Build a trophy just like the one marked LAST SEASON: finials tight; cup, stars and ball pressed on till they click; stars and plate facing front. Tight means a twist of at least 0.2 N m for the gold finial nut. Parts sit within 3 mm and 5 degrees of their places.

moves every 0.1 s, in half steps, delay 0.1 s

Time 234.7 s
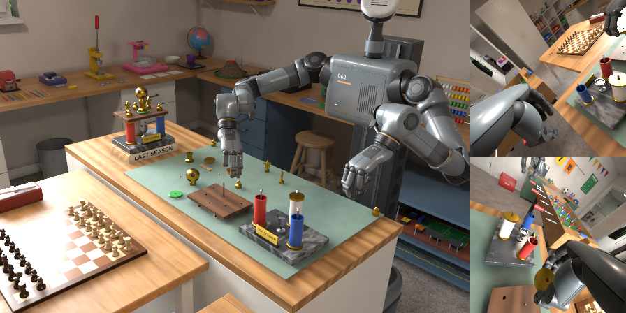C524 R506654566500600498522498402040t517513624i525569625m506569624r487542557e514618675 L583638505501600500588499547020t517471623i525435625m506435624r487460567e672638549

R567482427500470500500
R561488433498472501500
R549494448498478501500
R535500462500484500500
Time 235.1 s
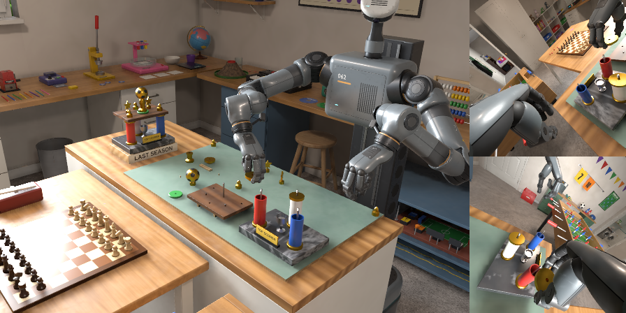C524 R520651550500600498543498410040t517513624i525569625m506569624r487542557e519615659 L583639505501600500588499547020t517471623i525435625m506435624r487460567e672638549

R517502479500490500500
R507502493
R502502499
hold
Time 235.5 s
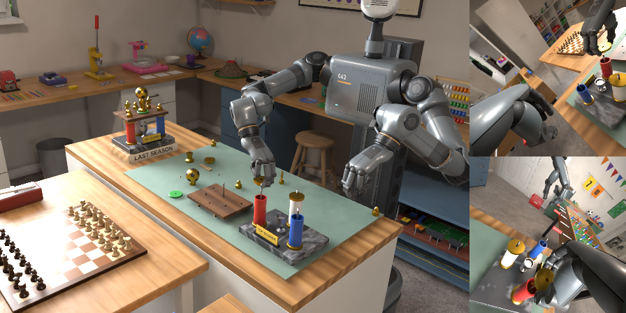C524 R524651546500600499549499413040t517513624i525569625m506569624r487542557e520615655 L583638505501600500588499547020t517471623i525435625m506435624r487460567e672638549

hold
hold
hold
R500504500499500498500
R501512497501500497500
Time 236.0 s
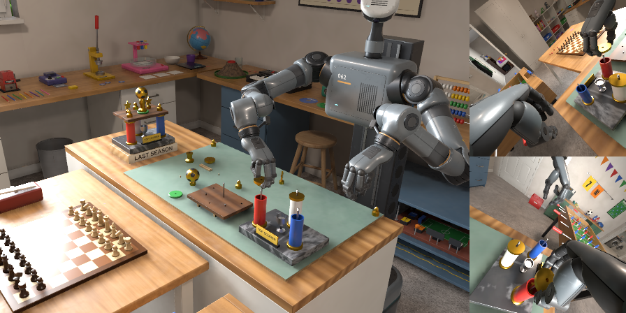C524 R524652546500600498548498413040t517513624i525569625m506569624r487542557e520615655 L583638505501600500588499547020t517471623i525435625m506435624r487460567e672638549

R501516497
R502516499
R500516500
R500514500
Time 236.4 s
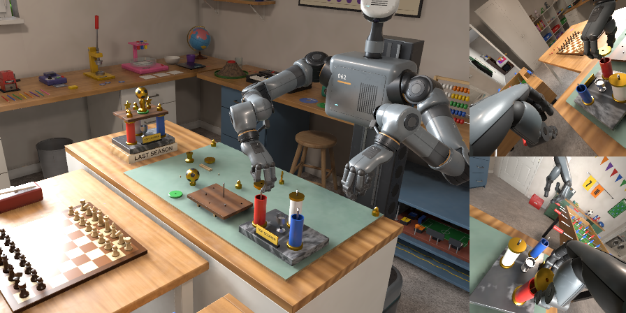C524 R524655546501600499549498413040t517512624i525569625m506569624r487542557e521616654 L583639505501600500588499547020t517471623i525435625m506435624r487460567e672638549

R500514500
hold
R498514501
Rt501524496i499489497m500491497r500501500
hold
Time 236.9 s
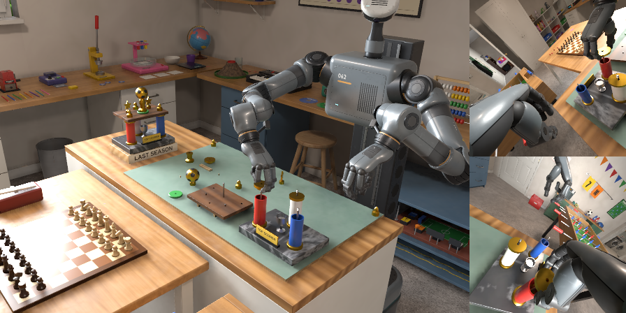C524 R524655546501600498549498413040t517512624i525568625m506568624r487542557e521617654 L583638505501600500588499547020t517471623i525435625m506435624r487460567e672638549

hold
R498508501
R498500501
R498490501
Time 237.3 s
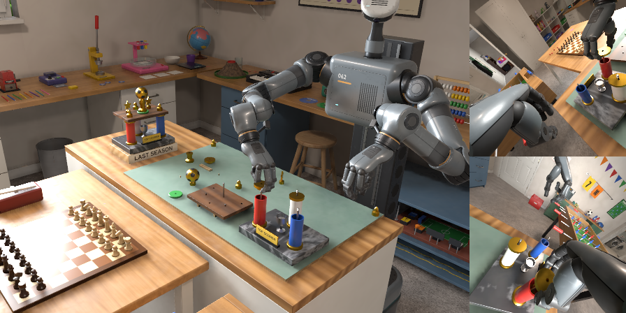C524 R524655546501600498548498413040t516512623i525568625m506568624r486543557e521617654 L583638505501600500588499547020t517471623i525435625m506435624r487460567e672638549

R498480501
R500480500
R500488500e496486498
R500494500
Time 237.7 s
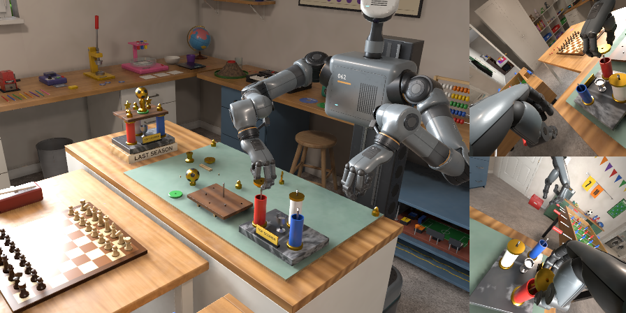C524 R524652546501600499548498413040t516512623i525568625m506569624r486543557e521616654 L583638505501600500588499547020t517471623i525435625m506435624r487460567e672638549

hold
hold
hold
hold
R502506499
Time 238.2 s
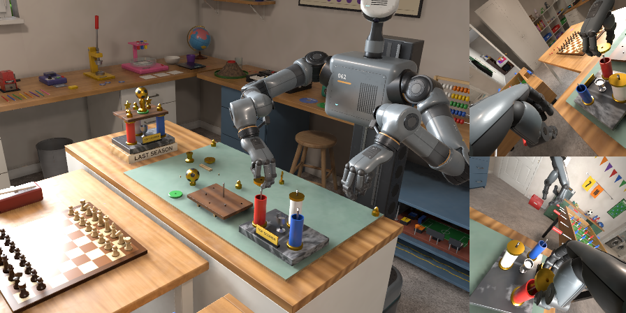C524 R524652546501600499548498413040t516512623i525568625m506569624r486543557e520614654 L583638505501600500588499547020t517471623i525435625m506435624r487460567e672638549

R502512499t503523496
R502516499499500498500
R503518501
R501516502
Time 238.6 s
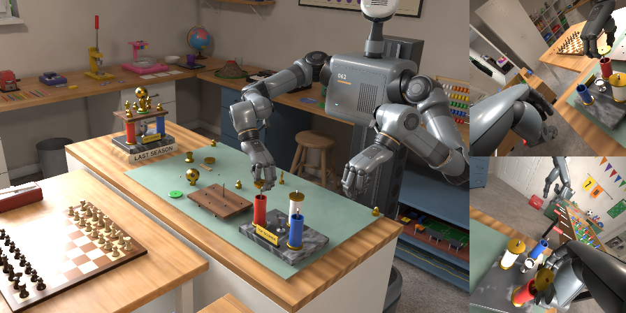C524 R524654545502600498548498413040t517512623i525568625m506569624r486543557e521615654 L583638505501600500588499547020t517471623i525435625m506435624r487460567e672638549

R500512500
R500510500
R500506500
hold
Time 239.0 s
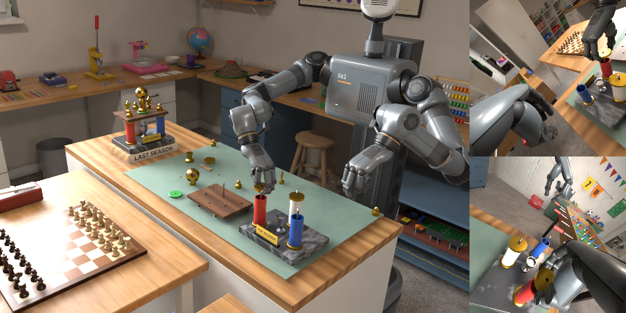C524 R525657545502600498548498413040t517512623i525569625m506569624r486543557e521617655 L583638505501600500588499547020t517471623i525435625m506435624r487460567e672638549

hold
hold
R501506502
R501516502
R500524500
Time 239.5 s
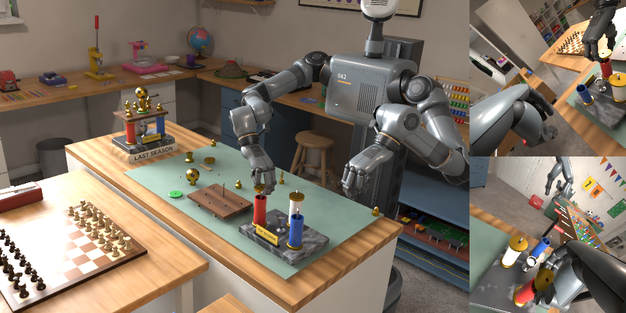C524 R525658545502600498548497413040t517512623i525569625m506569624r486543557e521617655 L583638505501600500588499547020t517471623i525435625m506435624r487460567e672638549

R500530500
R501524502
R500516500
R500510500
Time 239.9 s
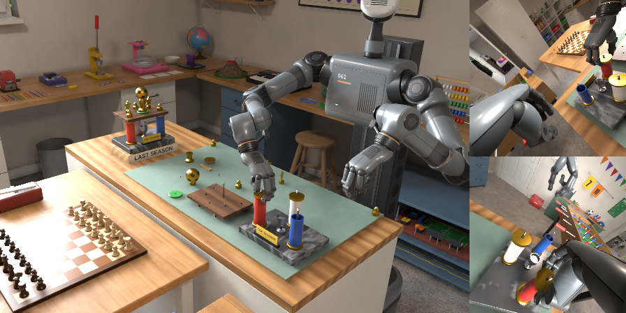C524 R525664545502600498548498413040t517512623i525569625m506569624r486543557e522620655 L583638505501600500588499547020t517471623i525435625m506435624r487460567e672638549

Rt501518498i499491498m500493498
R501504502t500506500i500497500m500497500
Rt500499500i500501500m500501500
Rt500499500i500501500m500501500
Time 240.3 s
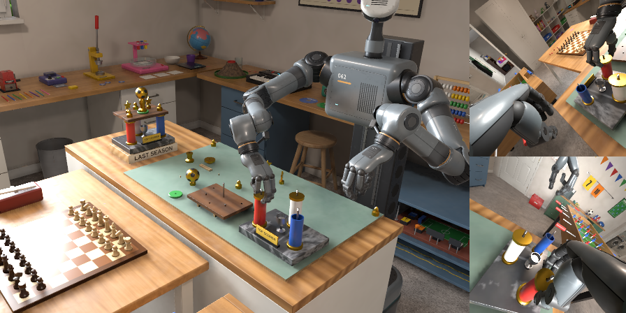C524 R525664545502600498548497413042t517511624i526569625m506570625r486543557e522620655 L583638505501600500588499547020t517471623i525435625m506435624r487460567e672638549

R500502500t500499500i500502500m500502500
R500498500t500498500i500502500m500502500
Rt500495500i501507500m500507500r500499501
R500496500t500493500i501513500m500512500r500499505
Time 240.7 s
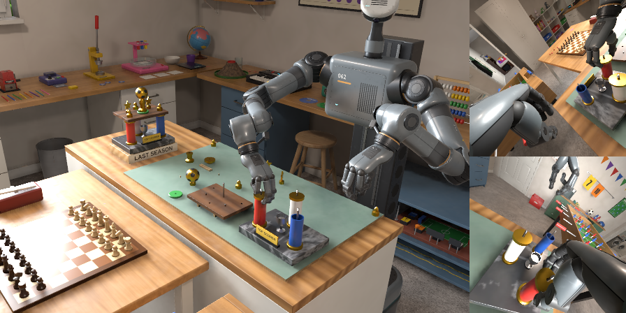C524 R525664545502600498548498413046t517509624i526572625m506572625r486543557e522620655 L583639505501600500588499547020t517471623i525435625m506435624r487460567e672638549

Rt500497500m500511500r500497507
Rt500502500r500498507
Rt500505500
R500498500t500504500r500500503
